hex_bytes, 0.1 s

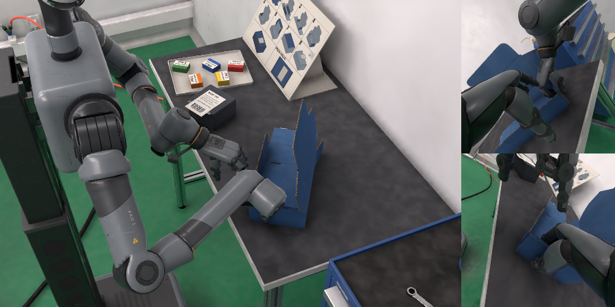R 75 1239 1004, 0 100 0, 20 0 98, 4, tips 17 38 122, 25 59 124, 6 59 124, -14 59 120. L -7 1147 1067, 34 94 -4, -89 34 30, 71, tips 17 13 122, 29 -105 124, 6 -44 75, -13 -40 67. Base. Camera 1271, -1 70 71, 100 2 0

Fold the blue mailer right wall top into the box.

7E780C7FB8038057B0FFF8008008008008008008008008008008008007A07F579B800800800435800800800800800800800800800800800800800800800
